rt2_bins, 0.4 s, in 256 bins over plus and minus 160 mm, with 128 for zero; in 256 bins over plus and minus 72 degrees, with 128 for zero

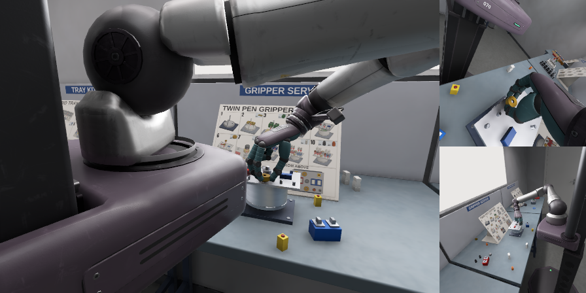R 393 -7 111, -11 10 -99, -69 70 15, 18, tips 17 31 124, 23 62 125, 6 66 124, -10 40 61, -21 40 55. Base. Camera -107 -240 311, 78 58 -23, 60 -80 1

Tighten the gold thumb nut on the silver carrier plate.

0 128 128 127 128 127 47 247 128 128 128 128 128 128 128 128 128 128 129 126 128 129 126 128 128 128
